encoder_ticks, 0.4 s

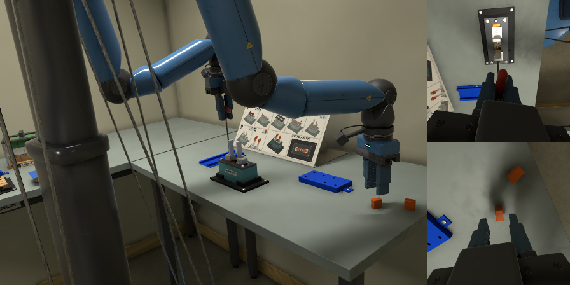R joints 27 8 76 0 -84 6, 435 -394 858, 0 0 -100, -54 -84 0, 34. L joints -26 3 110 0 -112 -88, 405 53 1011, 0 -1 -100, -91 42 0, 16. Torso joints 843. Base. Camera -410 -699 1238, 68 68 -27, 68 -72 -10
2352,2134,2915,2049,1095,2119,34,1748,2080,3298,2051,769,1045,16,843,0,0,2048

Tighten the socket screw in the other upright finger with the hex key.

2352,2135,2915,2049,1095,2119,34,1750,2086,3301,2051,760,1121,9,843,0,0,2048
